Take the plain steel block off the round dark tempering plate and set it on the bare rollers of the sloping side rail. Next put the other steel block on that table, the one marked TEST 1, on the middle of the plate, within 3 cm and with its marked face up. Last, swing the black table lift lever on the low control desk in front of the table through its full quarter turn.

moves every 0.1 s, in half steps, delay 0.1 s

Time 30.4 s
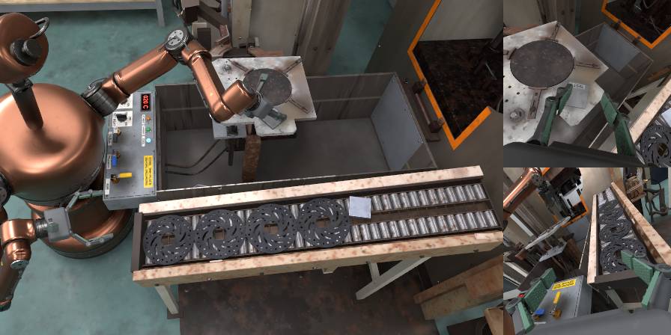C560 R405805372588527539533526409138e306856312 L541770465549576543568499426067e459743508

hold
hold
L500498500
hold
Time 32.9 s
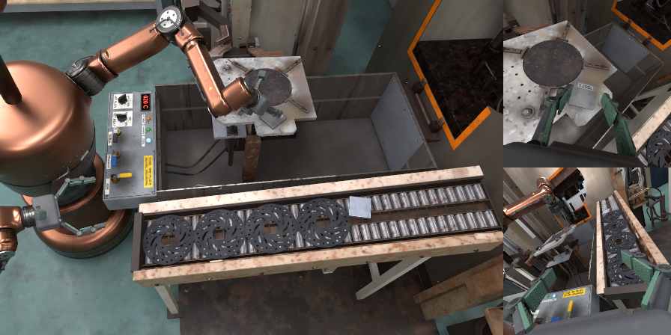C560 R405780373588526539533525409138e298827316 L539771467546576546570501429067e455721508

R498448501e488442509 Le493460498
R498446501e488442507 Le494460496
R497444499e489440506 Le494462496
R500444500e491440505 Le494464496
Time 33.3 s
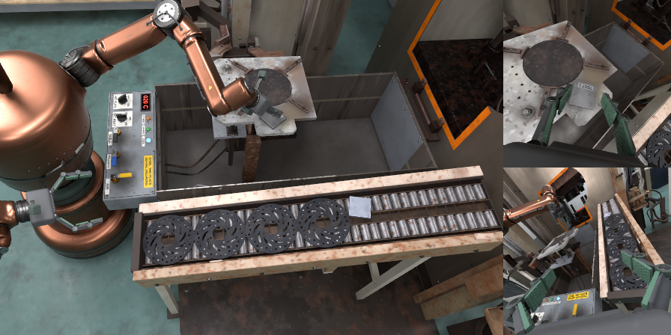C560 R405772373588526539533525409138e296819317 L540771467546577545570500429067e454715507

R500444500e493440505 Le496464495
R500448500e492444507 Le496464495
R500450500e490446508 Le496464495
R500452500e488446509 L498498501e496466495
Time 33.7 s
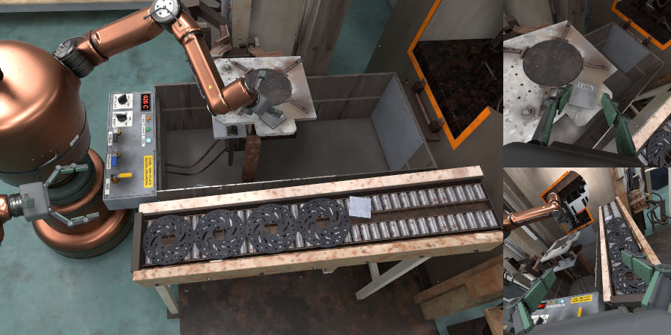C560 R405761373588526539533525409138e294806318 L540771467546576546570501429067e453707505

R498450501e489444506 Le498466494
R500452500e489446506 Le497468493
R499452498e490448508 Le497468493
R500452500e492446507 Le497468493
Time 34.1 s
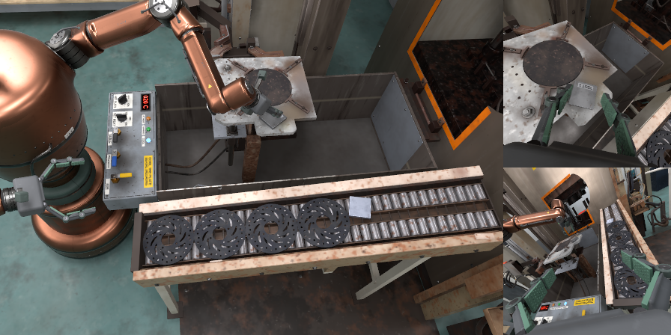C560 R405752373588526539533525409138e292796320 L539771467545577546570501429067e452701504

R498450501e491446505 Le497470493
R500452500e491446505 Le497472493
R499452498e491448505 Le499472492
R500452500e491448505 Le499472492
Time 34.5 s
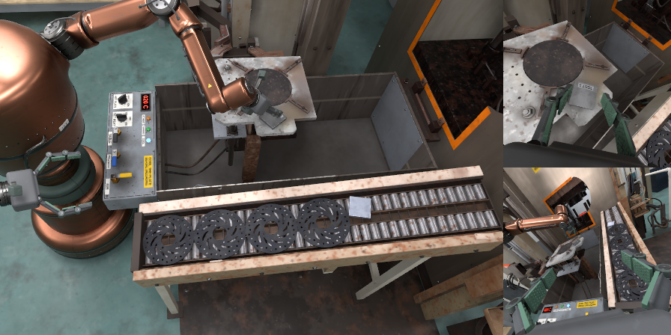C560 R405744373588526539533525409138e291788320 L539771467546577545570501429067e452697502

R498454501e491448505 Le499472492
R500456500e491448505 L498498501e499474492
R500458500e489450506 Le499474492
R500458500e489452506 Le499474492
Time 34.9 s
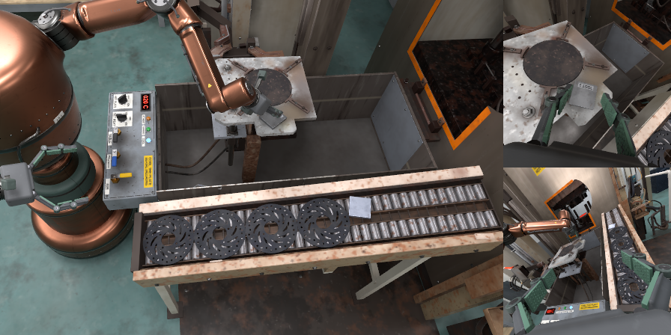C560 R405736373588526539533525409138e290779321 L539771467545577545570501429067e452692500

R498462501e488454507 L500498500e498474490
R498466501e489458506 Le499478492
R500468500e493460503 Le500480494
R500470500e494464502 Le500484496
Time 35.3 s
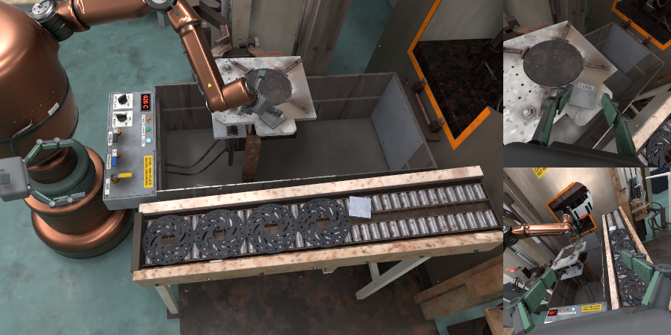C560 R405728373588526539533525409138e287769323 L539771467546577545570500429067e452687498

R500472500e496468500 Le499486496
R500476500e496472500 Le501488497
R500480500e497474499 L500496500e499488498
R500482500e497476499 L500496500e499490498
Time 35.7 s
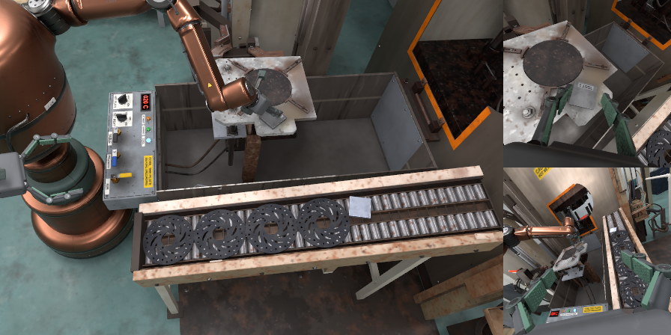C560 R405724373588526539533525409138e286764323 L539771467546577545570501429067e452685497

R498486501e497480499 Le500492500
R498488501e497484499 L498498501
R500492500e497488499
hold
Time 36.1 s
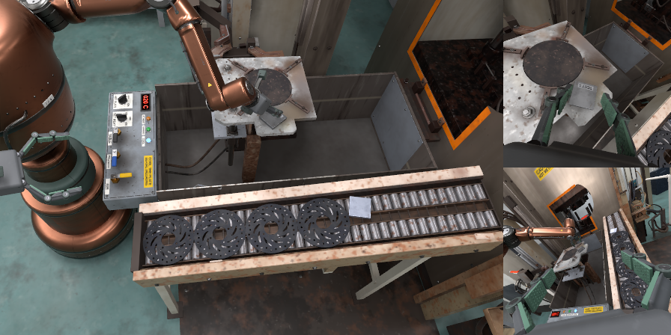C560 R405721373588526539533525409138e286760322 L539771467546577545570500429067e452684496

hold
hold
L500498500500500500532
hold
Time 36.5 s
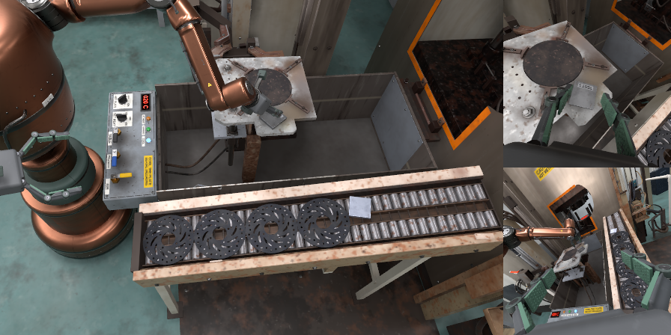C560 R405721373588526539533525409138e285760322 L539771467546577545570500429068e452684496

hold
hold
R498498501501500502500
hold
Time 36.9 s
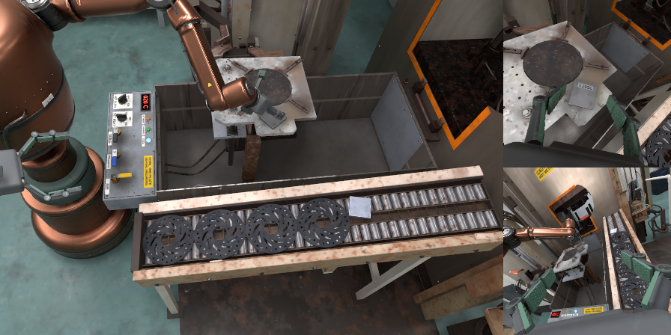C560 R405721372588526539533525409138e285760322 L539770467546577545570500429097e452684496

L499502503
R500500500 L505520507
L512544515
L520568520497500499500
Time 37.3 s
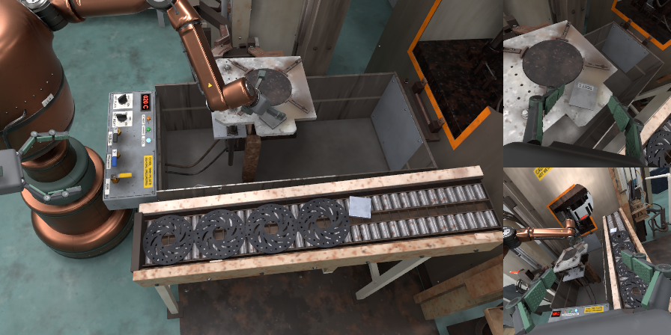C560 R405721372588527539533526409138e286760322 L540774468546577545570500429099e452686496

L522580524
L518574519
L511558513e506534487
L506534504
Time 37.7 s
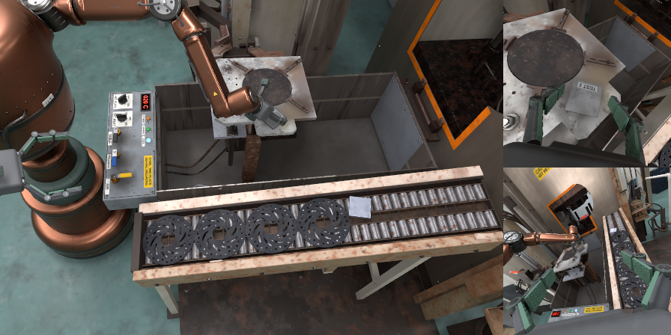C560 R405721373588527539533526409138e286760322 L544787471546577545570500429099e454695495

L501514502
hold
hold
hold
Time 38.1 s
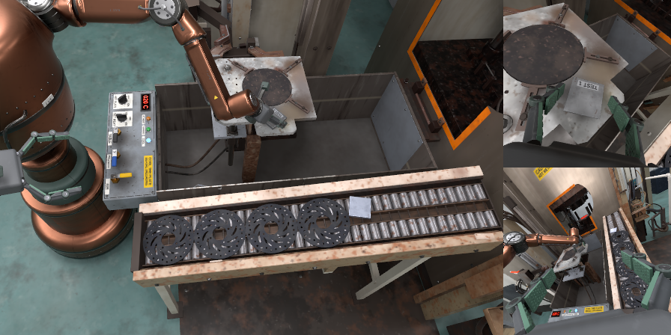C560 R405721373588527539533526409138e286760322 L544789472546577544570499429099e454695494

L500500500500500500463
hold
hold
hold
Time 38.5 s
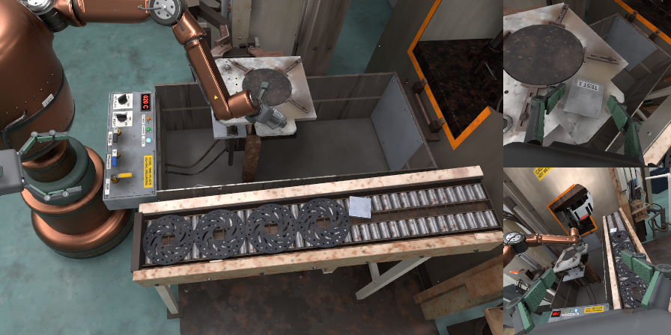C560 R405721372588527539533526409138e286760322 L544789472546577544570499429088e454695494

hold
hold
hold
hold
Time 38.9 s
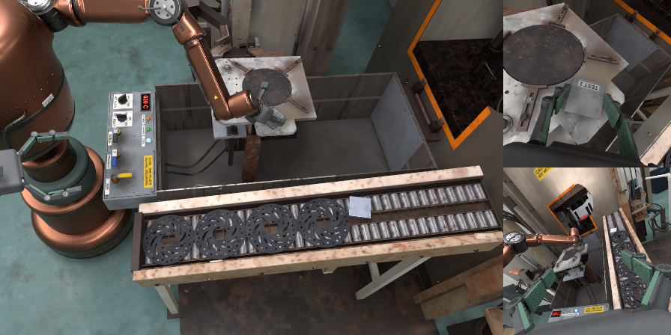C560 R405721373588527539533526409138e286760322 L544789472546577544570499429075e454695494

hold
hold
hold
hold
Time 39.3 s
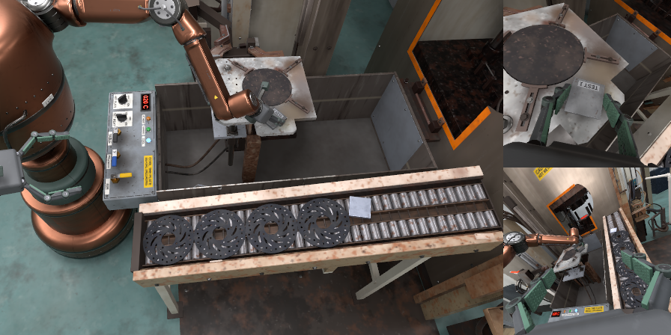C560 R405721373588527539533526409138e286760322 L544789472546577544570499429075e454695494

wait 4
L500472504
L498450518500502500500
L495442553502506499500e492458574
L485454591500512500500e488464616
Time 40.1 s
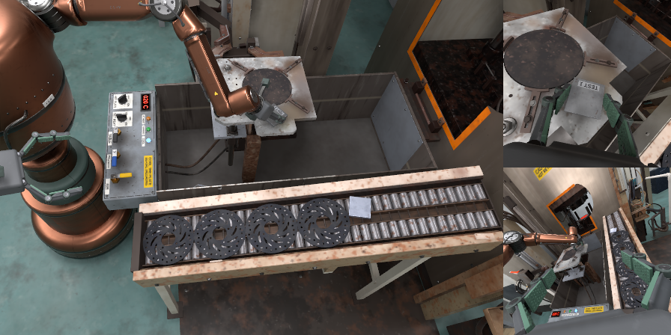C560 R406721372588527539533526409138e286760322 L544783475547577544569500428075e453691499

L481478620500516500500
L483490630500518500500
L482500629500518500500
L483500618500518500500e461500624
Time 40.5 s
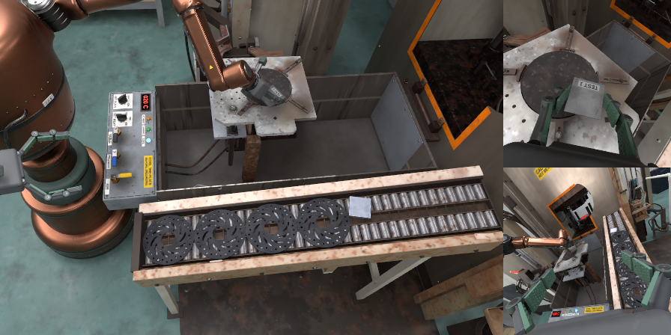C560 R406721373588527539533526409138e286760322 L541781498551577539561500420075e449687525

L485498596500514500500
L490498574500510500500
L494496541
hold
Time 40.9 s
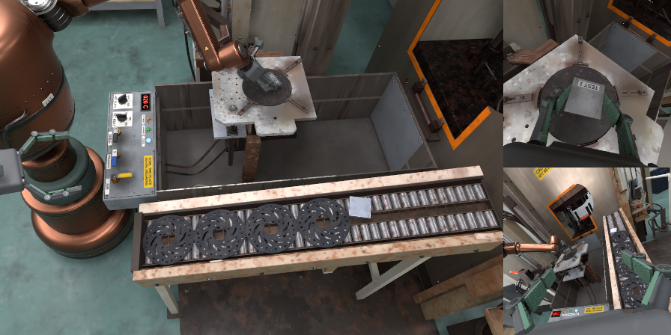C560 R405721373588527539533526409138e286760322 L539782512554577534555499416075e444687538

L497494499502500499500
L497494499
hold
L498498501
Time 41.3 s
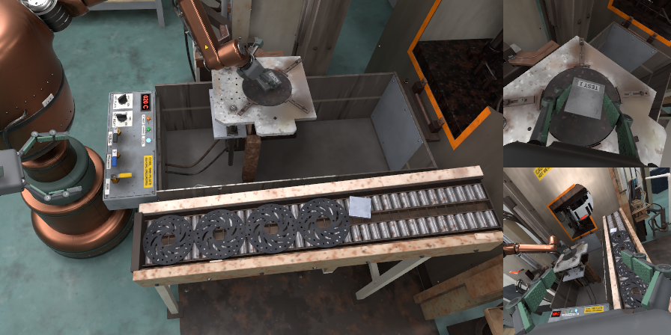C560 R405721373588527539533526409138e286760322 L539782512554577535554500416075e443687539

L498510501
L497524499
L497534499
L497534499
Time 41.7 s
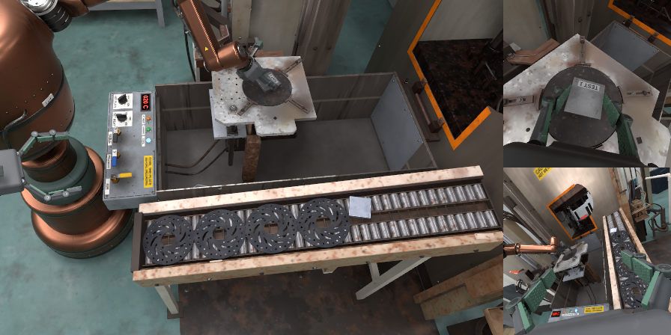C560 R405721373588527539533526409138e286760322 L539785513554577535555500416075e444688539

L497520499
L497508499
hold
hold
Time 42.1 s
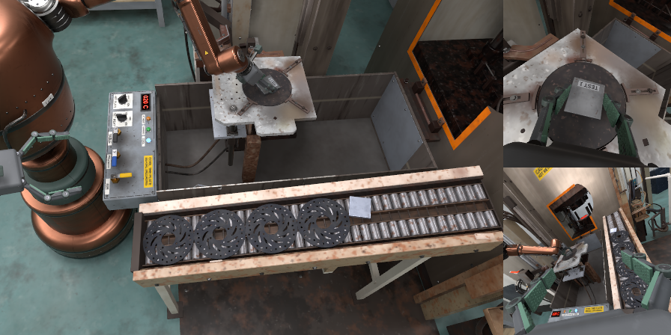C560 R405721373588527539533526409138e286760322 L539789512554577535555500416075e445690538

hold
R493514522496492500460 L500502500500500500521
R485532544492484501460
R478554572485472501460
R473564587482466503460 L498496501
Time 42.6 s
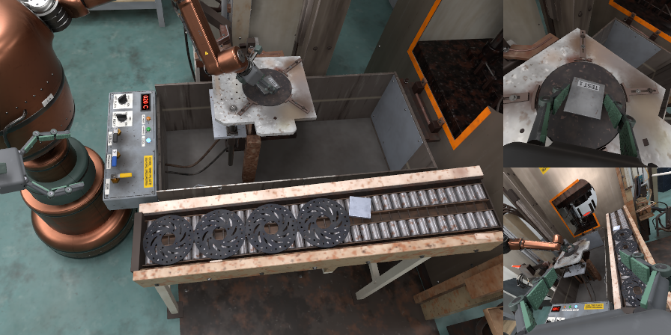C560 R404724377585528544538523410131e286761323 L539789512554577535554499416085e445690538

R470572597480462503460 L496474500
R468574602481462505460 L492448497
R468576602481462505460 L484420491
R467576600480462503460 L475406486
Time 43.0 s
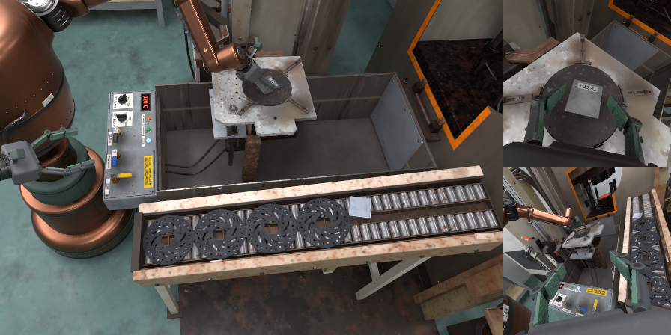C560 R399737395573536558557513419096e287765326 L538783512554577534554499416096e444689539

R468578597480462503460 L470398482
R470582595481462505460 L468404478e476462522
R471584592481462505460 L471422481
R471588588482464505460 L478442487
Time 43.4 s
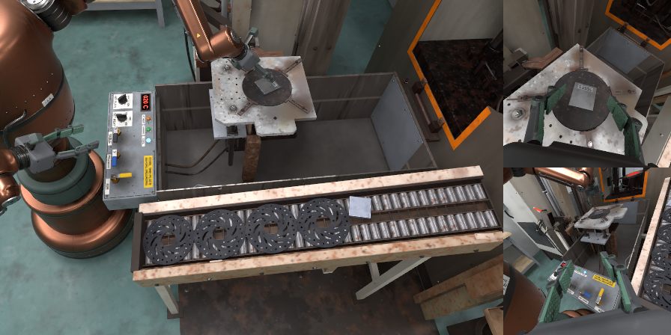C560 R393754415555547569577505436055e294769329 L532764508555577534554499416096e438681545

R472590585482464505460 L487468494
R474594585482464503460 L495486498
R473596581480464503463
R474598578482466503500
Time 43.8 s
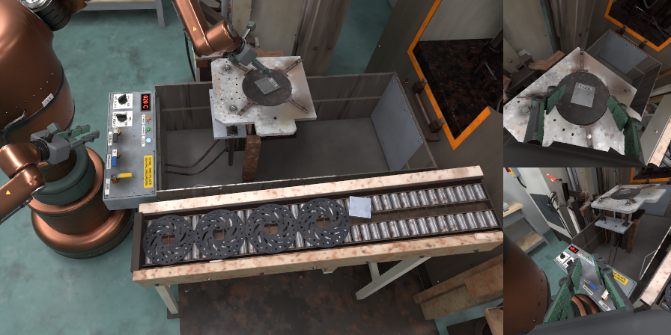C560 R388772431537556574589500455019e302773334 L531760507554577535554499416096e437679546

R474598574482468505500e544526537
R476602571482468505500
R479606568482468505500
R480608565482468503500
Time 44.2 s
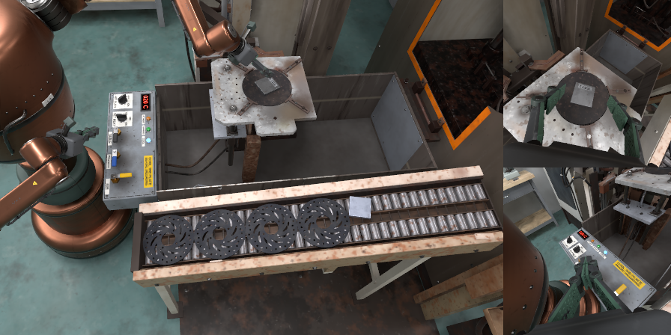C560 R384788443523564574596499472000e308777339 L531760507554577535555500416096e437680546

R479608564484470502500
R478606562484470502500
R478604560484472502500
R481596556485474501500
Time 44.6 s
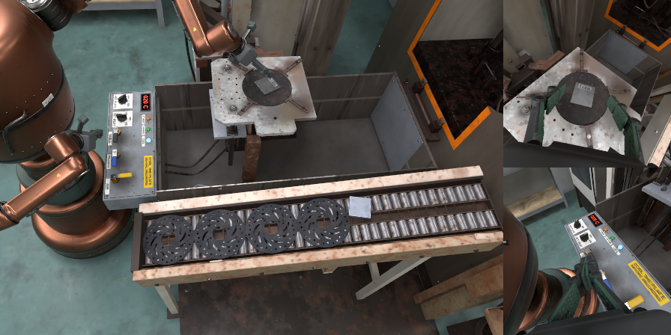C560 R381808455507571570600498491000e316780347 L531760507554577535555500416096e437680546

R484580547488478502500
R489558534490484502500
R494532517e515508522
R497512508e502506512
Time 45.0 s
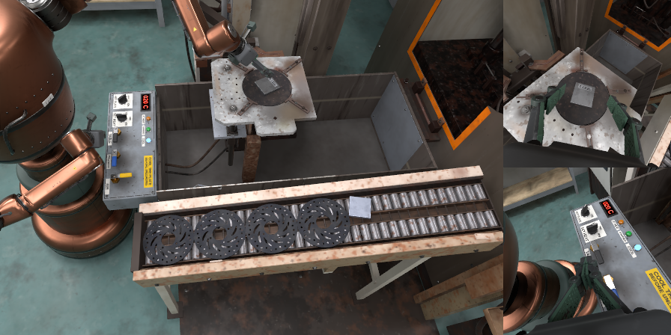C560 R378822463497577564600500505000e323783355 L531760507554577535555500416096e437680546

R498502501500500500500
hold
R500500500
R501504502
